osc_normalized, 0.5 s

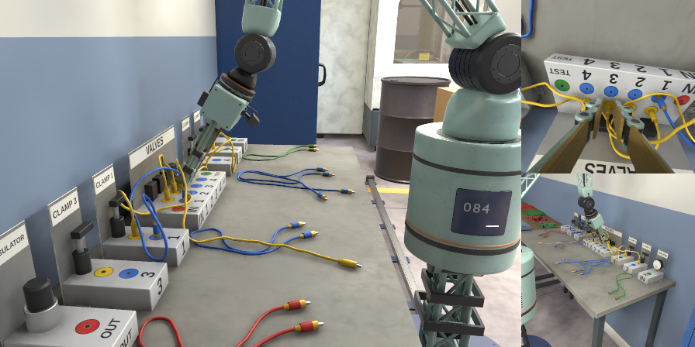R 198 -721 922, 4 -52 -86, 100 5 2, 24. Camera 1160 -372 1249, -94 -16 -31, -17 99 -1

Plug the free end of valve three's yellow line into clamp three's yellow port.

[-0.019, 0.264, 0.349, 0.045, -0.034, -0.025, 0.73]
